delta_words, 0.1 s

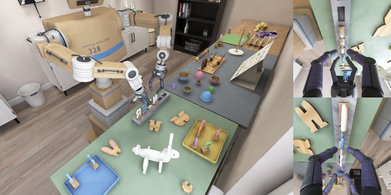R -24 674 707, 22 94 27, -77 0 64, 23, tips 0 -20 146, 0 20 147. L 37 632 780, -22 94 -25, 77 1 -64, 24, tips 0 20 146, 0 -20 147. Base. Camera 1547, -2 66 75, 100 2 0

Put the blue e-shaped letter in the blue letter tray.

R left 1 down 9 tipaway 0 open 1t500499500i500500500 L tipaway 0t500501500i500500500 B500500500
